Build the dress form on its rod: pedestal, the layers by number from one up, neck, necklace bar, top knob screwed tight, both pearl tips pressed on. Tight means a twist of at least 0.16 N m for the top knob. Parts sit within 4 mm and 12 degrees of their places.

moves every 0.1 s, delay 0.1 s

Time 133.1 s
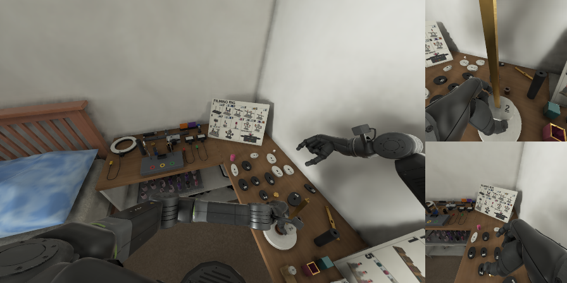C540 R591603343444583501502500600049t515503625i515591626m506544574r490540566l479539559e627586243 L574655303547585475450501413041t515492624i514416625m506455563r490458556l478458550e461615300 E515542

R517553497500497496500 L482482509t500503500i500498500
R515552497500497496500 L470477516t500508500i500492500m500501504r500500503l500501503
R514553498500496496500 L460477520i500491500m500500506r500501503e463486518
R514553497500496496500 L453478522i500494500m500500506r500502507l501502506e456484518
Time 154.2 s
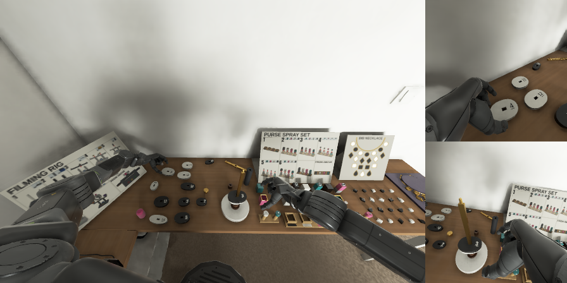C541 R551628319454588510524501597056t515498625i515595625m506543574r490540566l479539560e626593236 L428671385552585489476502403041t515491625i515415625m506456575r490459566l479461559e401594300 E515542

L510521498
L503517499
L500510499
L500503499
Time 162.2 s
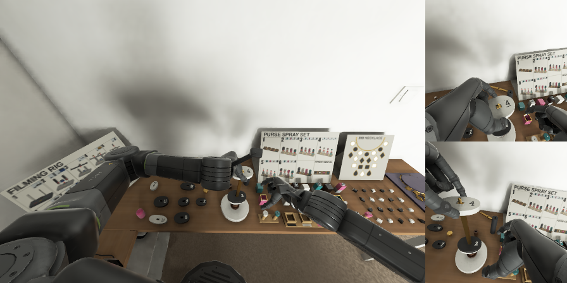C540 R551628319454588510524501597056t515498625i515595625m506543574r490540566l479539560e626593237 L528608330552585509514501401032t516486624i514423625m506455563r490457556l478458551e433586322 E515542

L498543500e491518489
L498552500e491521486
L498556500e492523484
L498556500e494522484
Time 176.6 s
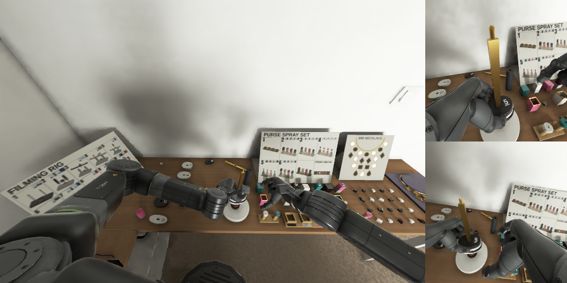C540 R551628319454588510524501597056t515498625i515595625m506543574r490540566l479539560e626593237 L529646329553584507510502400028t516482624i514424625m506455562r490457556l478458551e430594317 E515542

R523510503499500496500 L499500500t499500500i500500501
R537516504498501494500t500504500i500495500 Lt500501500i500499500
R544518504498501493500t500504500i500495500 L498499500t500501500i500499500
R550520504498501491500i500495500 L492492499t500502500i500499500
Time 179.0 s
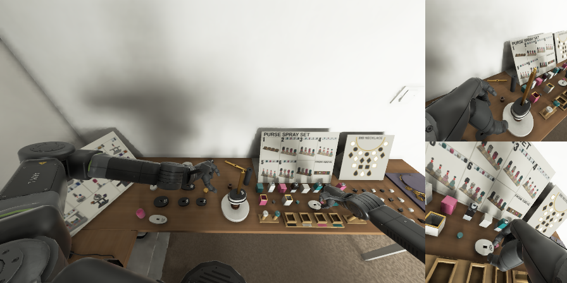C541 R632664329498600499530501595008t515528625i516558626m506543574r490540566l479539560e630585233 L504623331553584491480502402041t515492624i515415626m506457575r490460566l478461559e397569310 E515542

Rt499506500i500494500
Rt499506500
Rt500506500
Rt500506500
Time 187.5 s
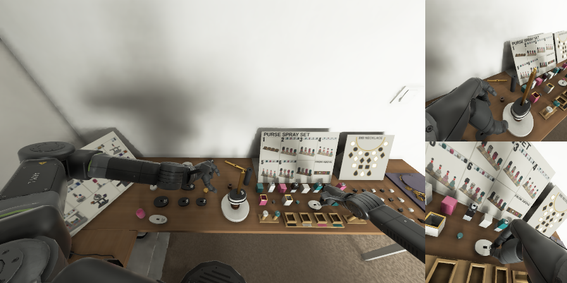C541 R632664329498600500530501595000t514539625i517550625m506543574r490541566l479539560e630585233 L504623331553584491480502402041t515492624i515415626m506457575r490460566l478461559e397569310 E515542

R501512504512508502500
R502515505515509502500
R501516505515508502500
R500516505513507501500
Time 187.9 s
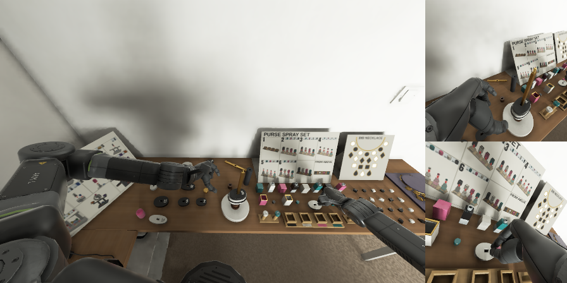C541 R632669332496599516540487591000t514539625i517550625m506544574r490541566l479539560e627593229 L504623331553584491480502402041t515492624i515415626m506457575r490460566l478461559e397569310 E515542

R500515503
R499513501503502500500
R496507503
R492503504
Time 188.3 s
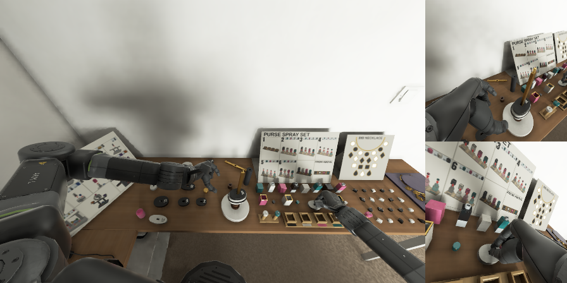C540 R633675333496597525545479587000t514539625i517550625m506543574r490541566l479539560e623600229 L504623331553584491480502402041t515492624i515415626m506457575r490460566l478461559e397569310 E515542

R489500505t502504499i500499500
R489500505t502505499i500498500
R489500506t503515495i502488495m500500499r500500499l500500499
R489500506t503520492i503482492m500500497r500500497l500500497
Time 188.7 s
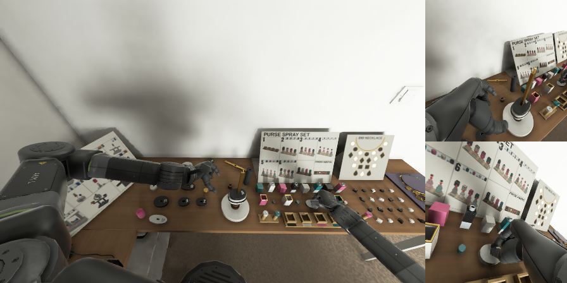C540 R629675336496597525545479587000t513541625i517550625m506544574r490541566l479539559e621602230 L504623331553584491480502402041t515492624i515415626m506457575r490460566l478461559e397569310 E515542

R489500506t502503500i500499500
R490500505t502502500i499502501
R494500503t505519493i503481492m500500498r499500498l500500498
Rt504517493i503483493m500500497r500500497l500500498
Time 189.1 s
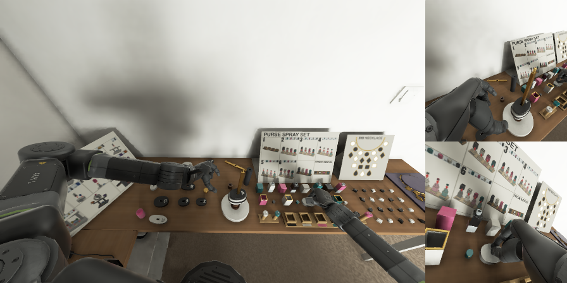C540 R625675338496597525545479587000t513542625i517552626m506544571r490541563l479539557e620603232 L504623331553584491480502402041t515492624i515415626m506457575r490460566l478461559e397569310 E515542

Rt504510496i502490496m500500497l500501498
Rt503501500i500501501m500500499r500501500l501500500
R500500499m500500503r500500503l501500502
Rt505522492i504479491m500500501r500501500l501500500
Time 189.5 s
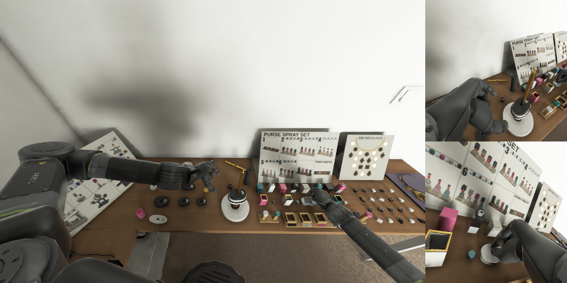C540 R625675338496597525545479587000t512542624i517552626m506544568r490541561l479540555e620603232 L504623331553584491480502402041t515492624i515415626m506457575r490460566l478461559e397569310 E515542

Rt505522491m500500497r500500497l500501498
Rt504518493i503481492m500500497r500500497
Rt504500500i500501500m500501498r499501498
Ri499500500m500500502r499500502l500499502
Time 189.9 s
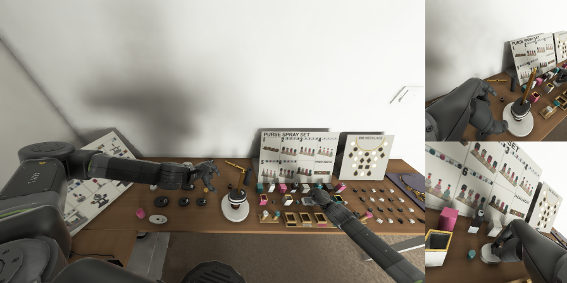C540 R625675338496597525545479587000t511543624i518551626m506544567r490541559l479541554e620603232 L504623331553584491480502402041t515492624i515415626m506457575r490460566l478461559e397569310 E515542

Rt505514495i502485494
R499497500t505521491i504477490m500500499r500500499l500500499e502496501
R499491500t504515494i500484493m500500497e505494500
R500486500t503497501i495503501m500500499l500500499e506492498
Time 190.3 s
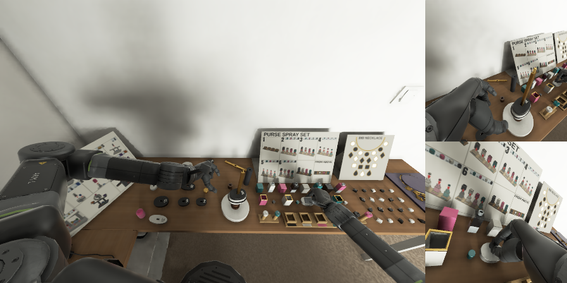C540 R625675338496597525545479587000t510548622i520546624m506544568r490541560l478540554e620602232 L504623331553584491480502402041t515492624i515415626m506457575r490460566l478461559e397569310 E515542

R499485500m500500503r500500502l501499502e506493497
R499488500t507511496i500489495m500500502r500500502l501500501e504494498
Rt508515494i502485493m500501498r500501499l500501499e502497499
Rt508516494i501484493m500500497l500501498
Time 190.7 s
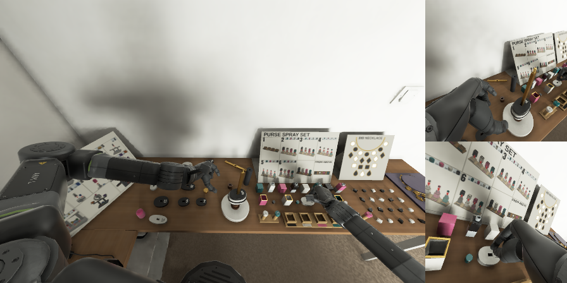C540 R625670338496597525545479587000t510549622i520544623m506544568r490541560l479540554e622600231 L504623331553584491480502402041t515492624i515415626m506457575r490460566l478461559e397569310 E515542

Rt507514494m500500497r500501497l500501498
Rt506494503i498507502
Rm500500502r500499502l501499502
Rm500499505r500499505l501498504
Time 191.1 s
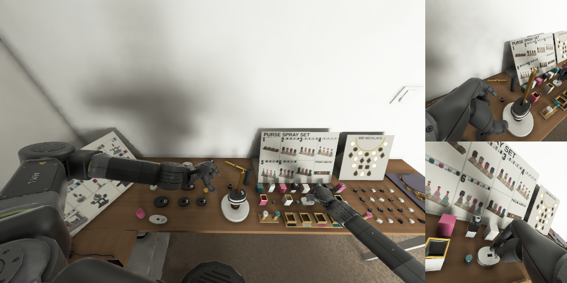C541 R625670338496597525545479587000t508547622i518546624m506544566r490542558l478541553e622600231 L504623331553584491480502402041t515492624i515415626m506457575r490460566l478461559e397569310 E515542

R500498498500500501500t509514495i502487494m500500502r500500502l500500502
R503497495500502505500t508499500i500501500m500500504r500500502l500500502
R506495491499503510500t506475503i497526503m500500502r500500502l500499502
R507494487499504515500t505462502i497539502m500500505l501498503
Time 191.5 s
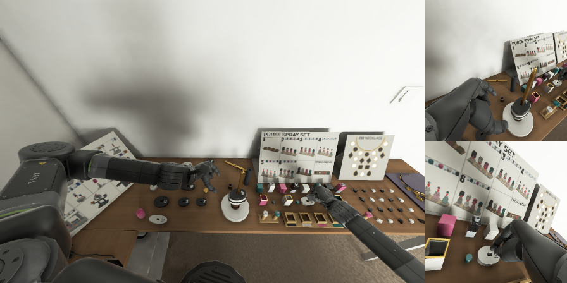C541 R625670337492596525547481586000t508547622i518545623m506544570r490541562l479540556e624598230 L504623331553584491480502402041t515492624i515415626m506457575r490460566l478461559e397569310 E515542

R509493485498505517500r500500502
R509493484499506518500t503482499i499518499r500500502l500500502
R508492487499506517500t502494500
R506495489500505513500r500499501
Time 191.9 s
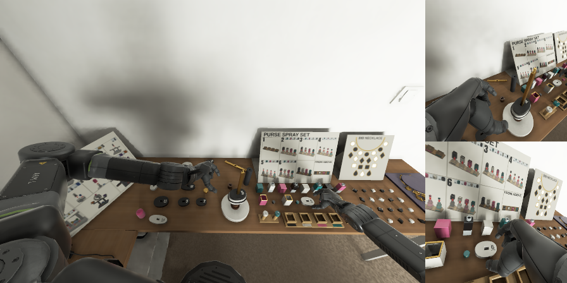C540 R628668331472593525556495583038t514511624i515583625m506544574r490541565l479539559e628591227 L504623331553584491480502402041t515492624i515415626m506457575r490460566l478461559e397569310 E515542

R504496492500503509500r500499501
hold
hold
hold
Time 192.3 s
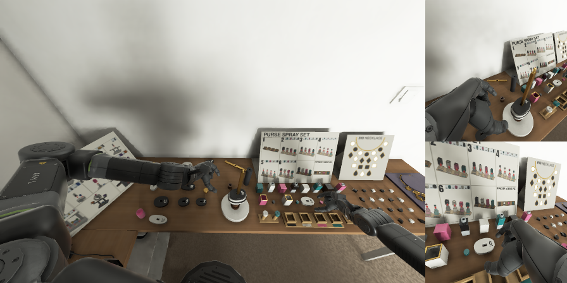C540 R629667329463589526559501581040t515509625i515584625m506544574r490540566l479539560e630588226 L504623331553584491480502402041t515492624i515415626m506457575r490460566l478461559e397569310 E515542

hold
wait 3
R495505508500502500500
R491512516500503500500
R488519519500503500500
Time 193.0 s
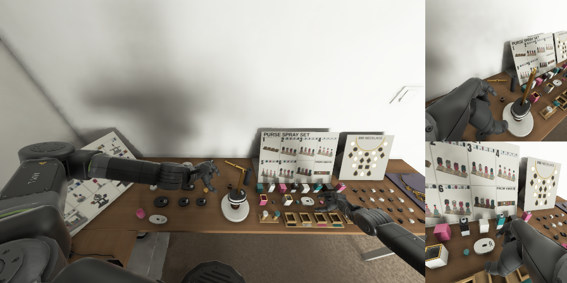C540 R628669332464589527561501579040t515509625i515584625m506544574r490540566l479539560e628591229 L504623331553584491480502402041t515492624i515415626m506457575r490460566l478461559e397569310 E515542

R491521516500503500500
R494522510
R498518504
R500510500
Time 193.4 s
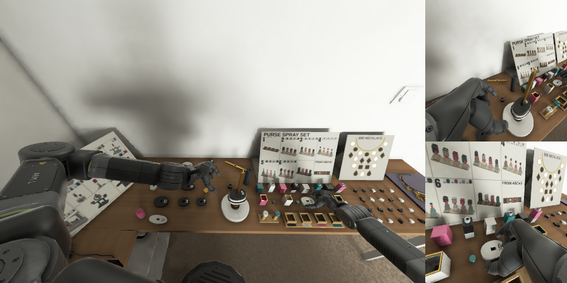C541 R625677336464589527563502578040t515509625i515584625m506544574r490540566l479539560e623598234 L504623330553584491480502402041t515492624i515415626m506457575r490460566l478461559e397569310 E515542

hold
hold
hold
Rt499502500i500497500
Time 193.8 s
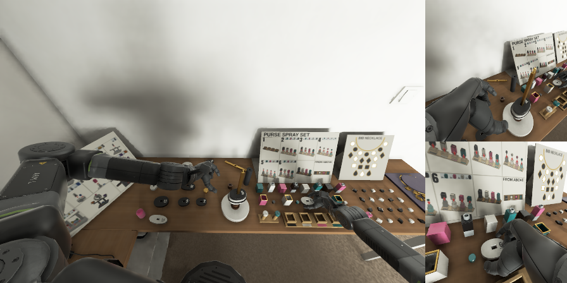C540 R626678337464589527563502578040t516509625i515584625m506544574r490540566l479539560e623598235 L504623331553584491480502402041t515492624i515415626m506457575r490460566l478461559e397569310 E515542

Rt499504500i500495500
Ri500495500
Ri500495500
Ri500495500
Rt499504500i500495500
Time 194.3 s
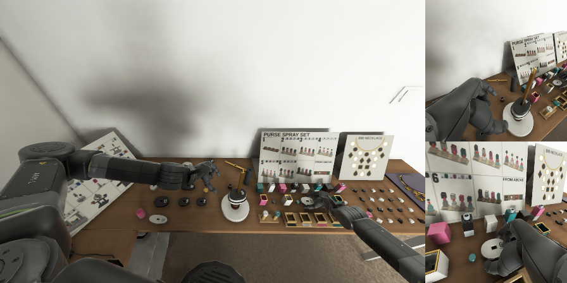C540 R626678337464589527563501578036t516511625i515578625m506544574r490540566l479539560e623598235 L504623331553584491480502402041t515492624i515415626m506457575r490460566l478461559e397569310 E515542

Ri500495500
Rt499504500i500495500
R499499499i500495500
R497489497i500497500
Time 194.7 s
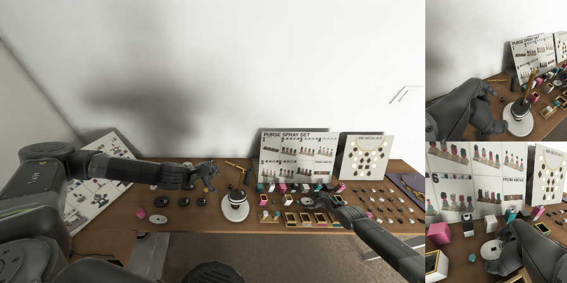C540 R626678337464589527563501578033t516511625i515575626m506544574r490540566l479539560e623598235 L504623331553584491480502402041t515492624i515415626m506457575r490460566l478461559e397569310 E515542

R493475495t500512499i501490498m500500498r500500498l500501498
R485460493t501519497i502482496m500500497r500500497l501500497e513485481
R475452490500499500500t501520497i502481496m500500497r500500497l501501497
R467450490500498500500t501521496i502479495m500500497r500500497l501501497
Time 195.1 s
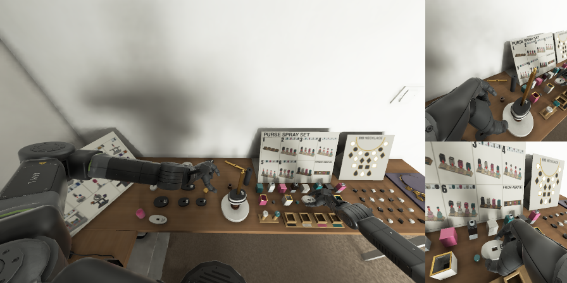C540 R618662334464589527563501578029t515515624i515573625m506544571r490540563l479540557e627593228 L504623331553584491480502402041t515492624i515415626m506457575r490460566l478461559e397569310 E515542

R464452492500497500500t501521496m500500497r500500497
R461454494i503479495m500500497r500500497l500500498
R458456495500497500500m500500497r500500497l500500498
R455457497
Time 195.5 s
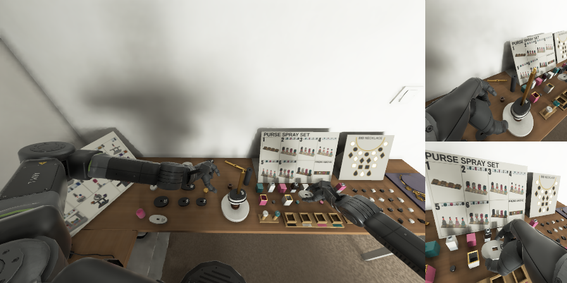C540 R605647332464589527560501580029t516515624i515573625m507544568r490540560l479540554e629589224 L504623331553584491480502402041t515492624i515415626m506457575r490460566l478461559e397569310 E515542

R455459498500497500500m500500497r500501498l500501498e501496509
R454459499e500498514
R455461498499497500500m500500497r500501498l500501498
R453462498499497501500
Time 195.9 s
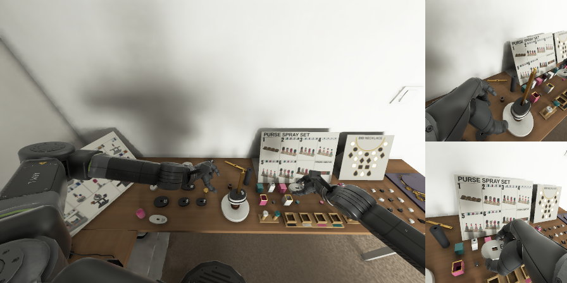C540 R587631331463590525558501581029t516515624i515573625m507544564r490541557l479541552e629588229 L504623331553584491480502402041t515492624i515415626m506457575r490460566l478461559e397569310 E515542

R453462498500497501500
R452462498500497500500m500501499r499501499
R452464498500497500500
R451466499500497500500
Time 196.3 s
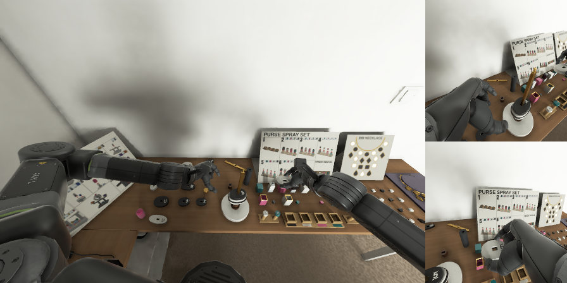C540 R569616330462589524555501584029t516515624i515573625m507545563r490542556l478541551e625592241 L504623331553584491480502402041t515492624i515415626m506457575r490460566l478461559e397569310 E515542

R451467499500497500500e480504544
R451467499500497500500e477500547
R453468498500497500500
R460472497500497500500
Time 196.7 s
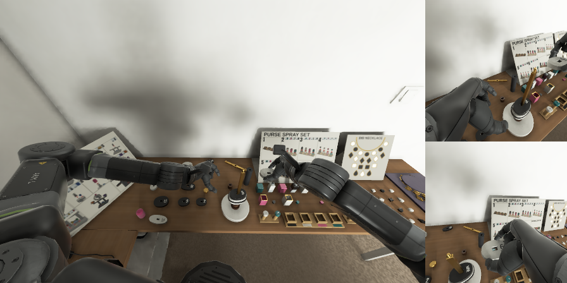C541 R549603330461589523552501586029t516515624i515573625m507545563r490542556l478541551e616593259 L504623330553584491480502402041t515492624i515415626m506457575r490460566l478461559e397569310 E515542

R471479497
R485488498499498500500
hold
hold
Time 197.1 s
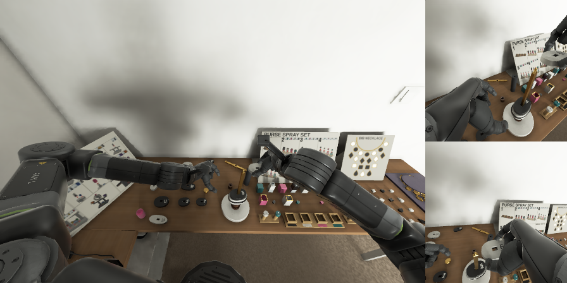C541 R542598329461590521549501587029t516515624i515573625m507545563r490542556l478541551e611592267 L504623330553584491480502402041t515492624i515415626m506457575r490460566l478461559e397569310 E515542

R501499499
hold
hold
hold
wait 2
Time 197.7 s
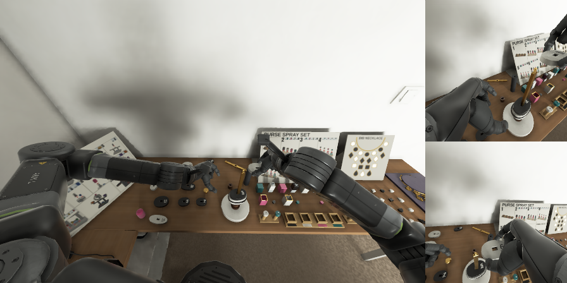C541 R542598329461590521549501587029t516515624i515573625m507545563r490542556l478541551e611592267 L504623330553584491480502402041t515492624i515415626m506457575r490460566l478461559e397569310 E515542

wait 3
R492500500501498500500
R484500501501495500500
R477500502500493500500
R476500502500492500500
R480501502500494500500
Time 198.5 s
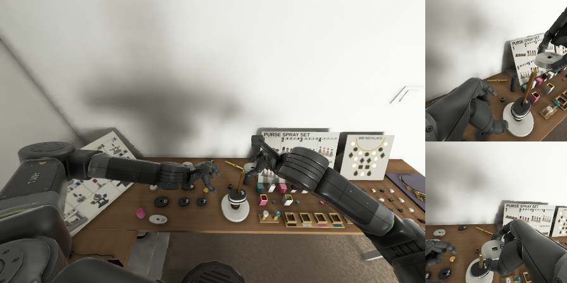C541 R535598330459590518543501590029t516515624i515573625m507545563r490542556l478541551e607592270 L504623331553584491480502402041t515492624i515415626m506457575r490460566l478461559e397569310 E515542

R486503500500495500500
R493505499
R499508498
R501508498
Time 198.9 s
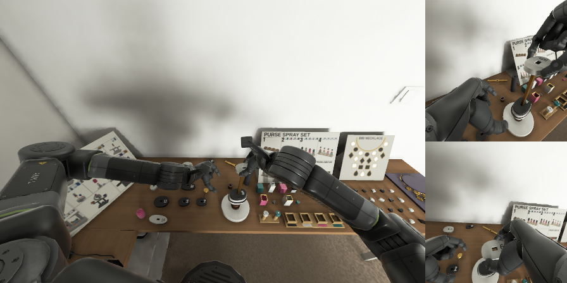C541 R530600331459590516538501592029t516515624i515573625m507545563r490542556l478541551e605594271 L504623330553584491480502402041t515492624i515415626m506457575r490460566l478461559e397569310 E515542

R501507498e504501496
R501504499
hold
L500499499
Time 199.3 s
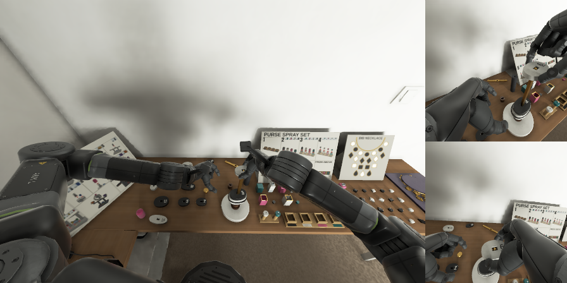C541 R530603331459590516538501592029t516515624i515573625m507545563r490542556l478541551e606594270 L504623330553584491480502402041t515492624i515415626m506457575r490460566l478461559e397569310 E515542

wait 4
R501499498
hold
R501499498
hold
hold
R500500499
Rt502521497r500501500
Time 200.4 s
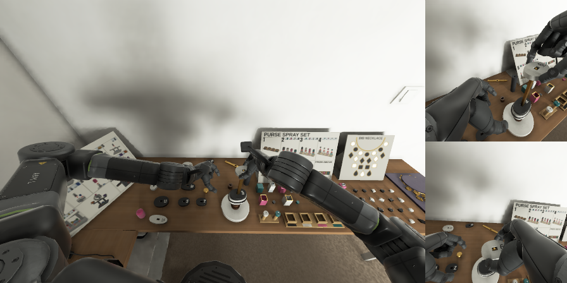C541 R530603330458590516538501592029t516515624i515573625m507545563r490542556l478541551e606594270 L504623331553584491480502402041t515492624i515415626m506457575r490460566l478461559e397569310 E515542

R500502499
R500503499
R500506499
R501510499
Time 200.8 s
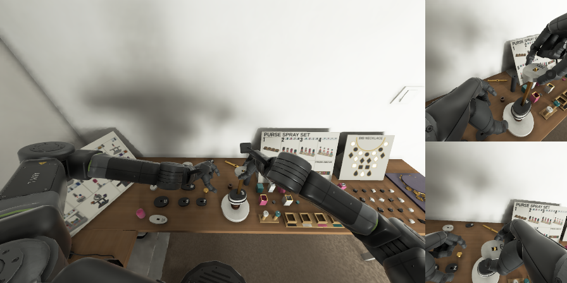C541 R530605331459590516538501592029t516515625i515573625m507545563r490543556l478541551e606595269 L504623331553584491480502402041t515492624i515415626m506457575r490460566l478461559e397569310 E515542

R502518498
R502526498
R501535498
R501543499
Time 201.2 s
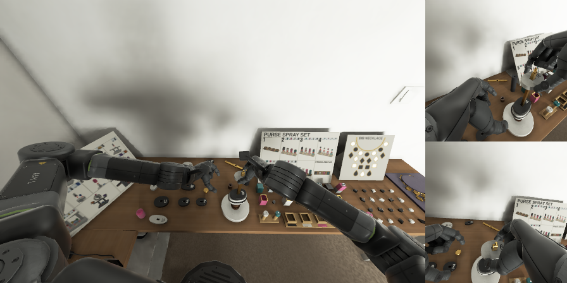C541 R531617330459590516538501592029t517515625i515572625m507545563r490543556l478541551e606600264 L504623331553584491480502402041t515492624i515415626m506457575r490460566l478461559e397569310 E515542

R501549499e501517479
R501549499e501515480
R501544498e499514482
R500537498t499521496e498512485
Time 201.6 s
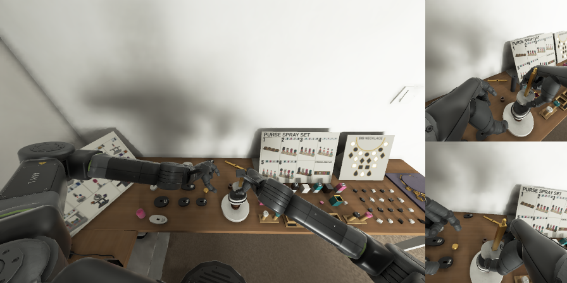C541 R531636330458590516538501592029t517515625i515572625m507545563r490543556l478541551e606606257 L504623331553584491480502402041t515492624i515415626m506457575r490460566l478461559e397569310 E515542

R500527498e498509490
R500518499e499506494
R500509499
hold
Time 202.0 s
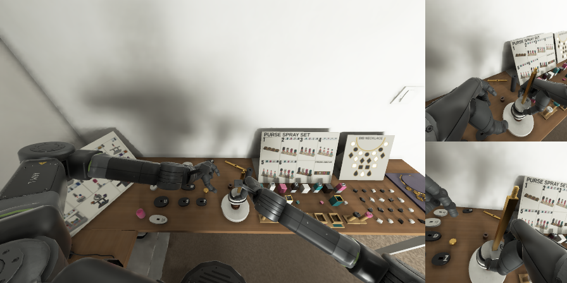C541 R530642331458589516538501593029t516515625i515572625m507545563r490543556l478541551e605609254 L504623331553584491480502402041t515492624i515415626m506457575r490460566l478461559e397569310 E515542

hold
hold
Rt500516498i502484497 L494509500t500498500i500501500
R500500499t500505499i501495499 L487520501500499500500t500495500i500503500
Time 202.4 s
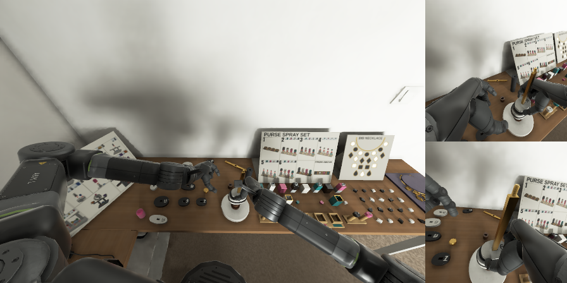C541 R530642331458589516538501592030t517515625i516573625m507545563r490543556l478541551e605609254 L503625331553584491480502402040t515491624i515416626m506457575r490460566l478461559e397570310 E515542

Rt500499500i500501500 L480532502500498500500i500504500
R501498499t500499500i500501500 L477538503500498500500t500496500
R509491495t500498500i500501500 L473542503500498500500t500497500i500504500e488509484
R519482491t500498500i500502500 L472543503500497500500m500500499
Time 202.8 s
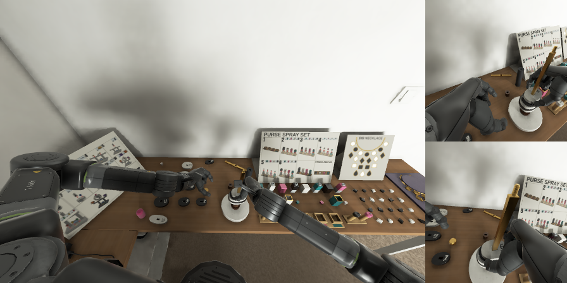C541 R533641329459590516538501592033t517513625i516576625m507545563r490543556l478541551e606608253 L493641332553584492483502401032t515486624i515421626m506457575r490460566l478461559e392574303 E515542

R532476487501497501500t500495500i500507500m500499502r500499501l500499501 L473543502t500491499i500510499m500500498r500499498l501500499
R540473485501493501500t499493500i499511500m500499506r500497503l501498503 L474543502500497501500t500499500i500502500m500499500r500499500l501500500
R541468485501487502500t499496500m500498507r500498506l500498505 L474542502i500498500m500500501r500500501
R535463486500484502500m500499507e541453477 L476539502500498501500i500496500
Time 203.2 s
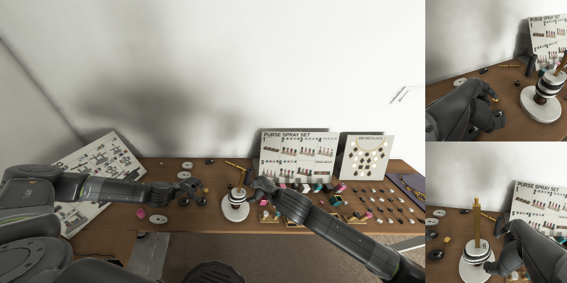C540 R547630324455589512527501596043t516507625i515586625m507543569r490540561l478539555e620598245 L482658334553585494486501401029t515484624i515423626m506457574r490460566l479461559e388579297 E515542

R526466489500485502500t499500500i500501500m500500505r500500503l500500502 L480531502500498500500
R517474492500489502500m500501504r500500502l501500502 L486522502
R508486496500494501500r500500502 L493511501
R503494498r500500502 L498504500
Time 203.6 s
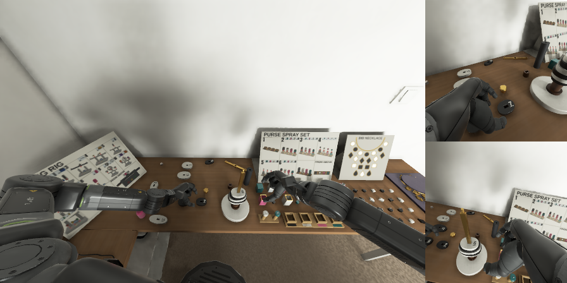C540 R553621321453588506514501599044t515507625i515586625m507544574r490540564l479539557e629585239 L478666334553584494488501401030t515484624i515422625m506457575r490460566l479461559e388583294 E515542

R501499499500499500500r500500502l500500502
Rr500500502
hold
hold
